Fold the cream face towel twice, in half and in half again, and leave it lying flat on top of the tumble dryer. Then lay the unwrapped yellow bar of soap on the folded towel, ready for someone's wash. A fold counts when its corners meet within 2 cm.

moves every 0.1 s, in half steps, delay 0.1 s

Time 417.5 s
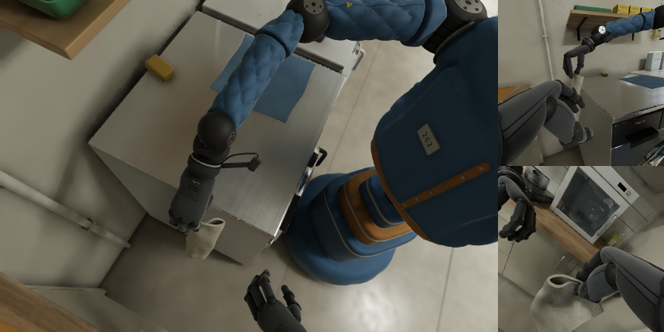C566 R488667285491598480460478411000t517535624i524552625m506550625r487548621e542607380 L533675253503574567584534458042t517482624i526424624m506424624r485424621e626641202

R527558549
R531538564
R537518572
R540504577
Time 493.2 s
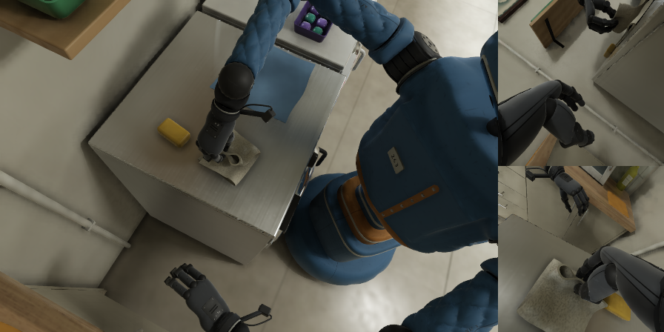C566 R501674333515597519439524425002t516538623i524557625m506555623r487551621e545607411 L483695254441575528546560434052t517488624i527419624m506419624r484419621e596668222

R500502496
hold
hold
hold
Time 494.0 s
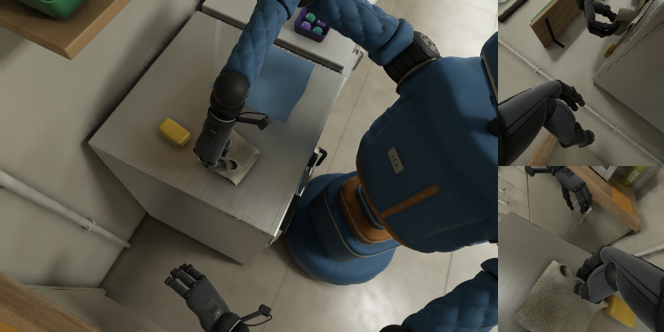C566 R500677330517596522441528424001t516538623i524557625m506555623r487551621e543608405 L483695254441575528546560434052t517488624i527419624m506419624r484419621e596668222

R499508490504494498500
R499508490504494498500
R499508492504496498500
R501508494502496498500
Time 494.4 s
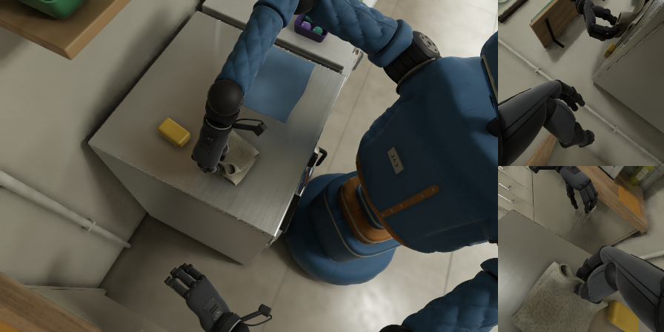C566 R499679328518595525444531423001t516538623i524557625m506555623r487551621e541609402 L483695254441575528546560434052t517488624i527419624m506419624r484419621e596668222

R502504496502498498500m500496499
hold
R502496500
hold
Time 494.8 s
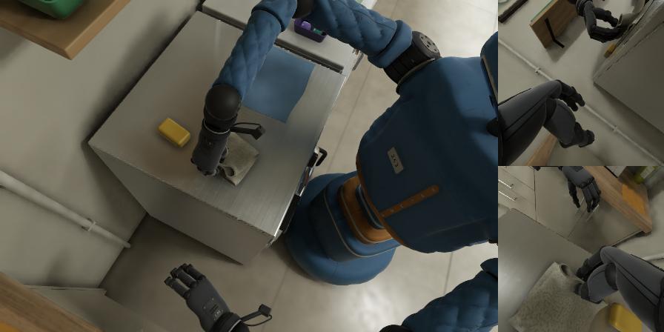C566 R499680327519594527445533423001t516538623i524557625m506555624r487551621e540610400 L483695254441575528546560434052t517488624i527419624m506419624r484419621e596668222

R502496502498500502500
R500496500489500507500t502512496i499492497m500497499r500501500e503498514
R500496498482500514500t501503499i500499499m500502500r499506500
R502496498483500512500t501497501i500503500m500505501r499508500
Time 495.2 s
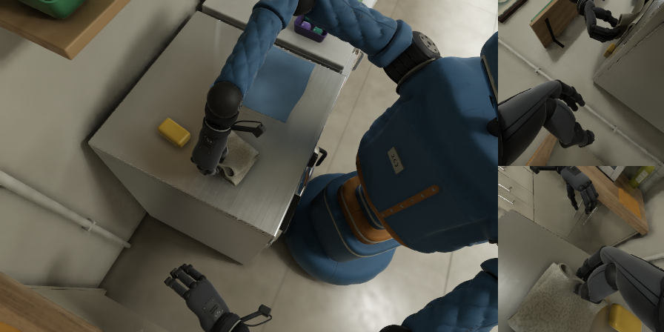C566 R499680327515596522444527421002t516538623i524557625m506555624r487552621e541609402 L483695254441575528546560434052t517488624i527419624m506419624r484419621e597668222

R502496498487500509500t501496501r499507500
R500496496491500507500t501492501i500505500m500506501r499507500
R500496496493500505500t500495500i500503500m500502500r500503500
R498498496494500503500t500494500i500505500m500505500r499506500
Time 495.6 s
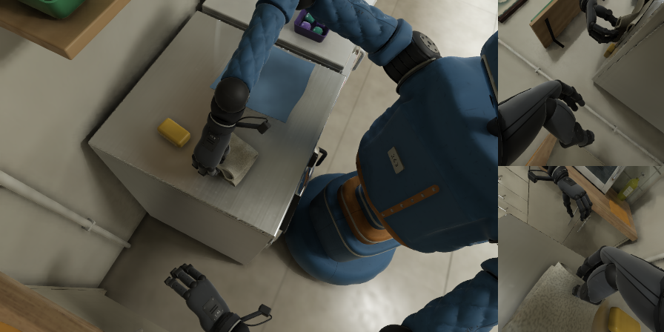C566 R498679326508599512443515419015t517531624i525562625m506562625r486562621e543610407 L483695254441575528546560434052t517488624i527419624m506419624r484419621e596668222

R498498496494500503500t500499500i500501500m500501500r500502500
R500498496t500495500i500505500m500506500r499506500
R500496496498500502500t500498500i500502500m500502500r500502500
R500496496498500504500t500494500i501506500m500506500r499506500
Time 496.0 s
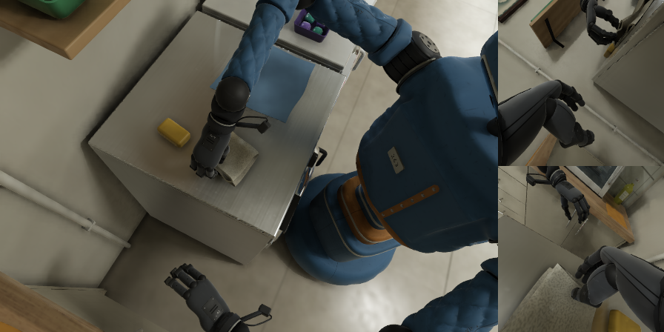C566 R497680325507599509443511419023t517527624i525566625m506567625r486567621e543611408 L483695254441575528546560434052t517488624i527419624m506419624r484419621e596668222

R498498496496500504500t500499500i500501500m500501500r500501500
R498498496t500494500i501506500m500506500r499506500
R498498496t500498500i500501500m500502500r500501500
R501496494498500502500t500493500i501507500m500507500r499507500
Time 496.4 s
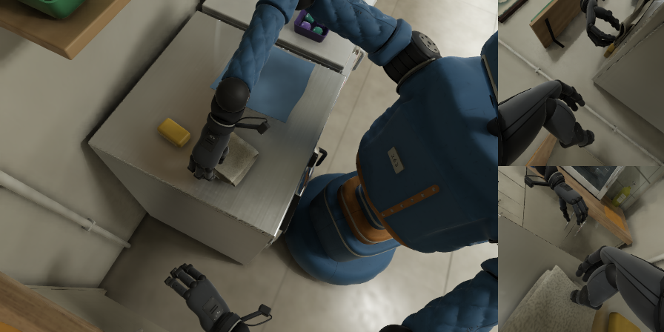C566 R496680324505600507442509419031t517523624i526571625m506571625r485571621e542611408 L483695254441575528546560434052t517488624i527419624m506419624r484419621e596668222

R501496494t500499500i500501500m500501500r500501500
R500490496t500494500i501506500m500506500r499506500
R500480498t500498500i500501500m500501500r500501500
R502468500t500493500i501506500m500506500r499506500
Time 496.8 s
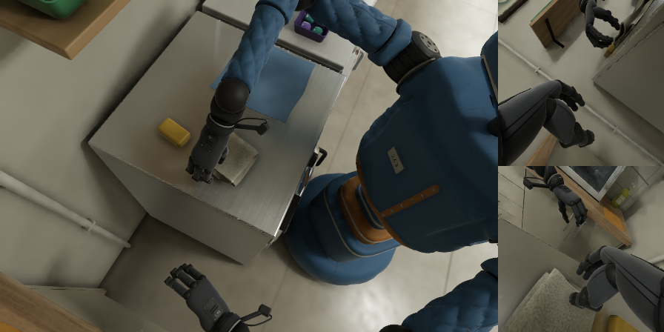C566 R496678323505600506442508419041t517518624i526576625m506576625r485576621e542611408 L483695254441575528546560434052t517488624i527419624m506419624r484419621e596668222

R504462502t500498500i500501500m500501500r500501500
R504456502t500494500i501506500m500506500r499506500
R502456500t500494500i501506500m500506500r499506500e505482494
R502470500
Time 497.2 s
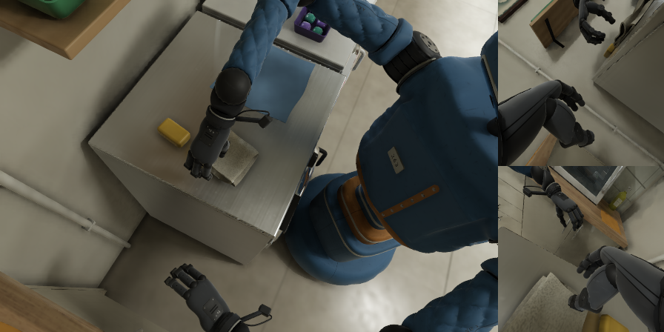C566 R496669323505600506442508419052t517512624i527581625m506581625r484581621e544608408 L483695254441575528546560434052t517488624i527419624m506419624r484419621e596668222

hold
hold
hold
R499500506500516498500t500504500i500497500m500497500r500497500
R495502514502532496500t500510500i499492500m500491500r501492500
